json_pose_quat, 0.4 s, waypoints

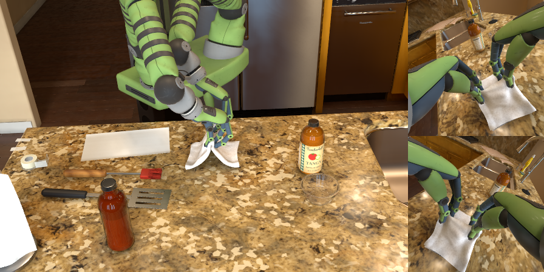R 576 -414 81, -16 14 -98, 65 76 0, 9, tips 15 23 147, 24 45 144, 6 48 144. L 522 -353 82, 12 -17 -98, -82 -58 0, 7, tips 15 -23 147, 24 -43 145, 6 -47 143. Camera 1411 -1212 878, -61 56 -56, 70 71 -6
{"right": {"position": [0.576, -0.414, 0.081], "rotation": [0.099, -0.346, -0.932, -0.037], "gripper": 0.009, "thumb": [0.015, 0.023, 0.147], "index": [0.024, 0.045, 0.144], "middle": [0.006, 0.048, 0.144]}, "left": {"position": [0.522, -0.353, 0.082], "rotation": [0.048, 0.883, -0.457, 0.093], "gripper": 0.007, "thumb": [0.015, -0.023, 0.147], "index": [0.024, -0.043, 0.145], "middle": [0.006, -0.047, 0.143]}}

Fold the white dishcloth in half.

{"right": {"position": [0.549, -0.438, 0.149], "rotation": [0.100, -0.346, -0.932, -0.037], "gripper": 0.000, "thumb": [0.015, 0.038, 0.147], "index": [0.021, 0.035, 0.139], "middle": [0.006, 0.044, 0.141]}, "left": {"position": [0.495, -0.377, 0.148], "rotation": [0.047, 0.883, -0.457, 0.091], "gripper": 0.000, "thumb": [0.016, -0.038, 0.147], "index": [0.020, -0.032, 0.139], "middle": [0.006, -0.041, 0.141]}}
